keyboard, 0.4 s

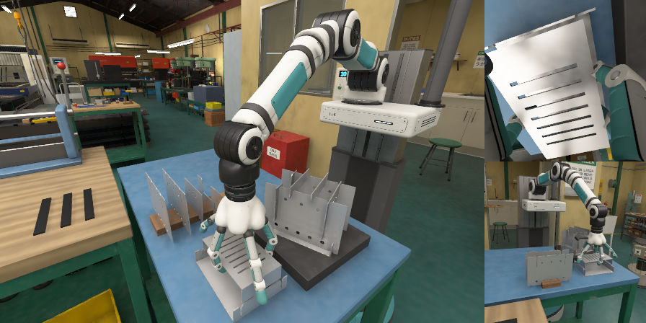R 1 373 375, 3 100 -3, 80 -4 -60, 158, tips 0 -119 127, 43 -14 148, 26 35 148, -69 95 129, -45 -15 148. Base. Camera 427, 0 38 93, 100 0 0

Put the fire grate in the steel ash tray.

> a2 f11 w1 i1
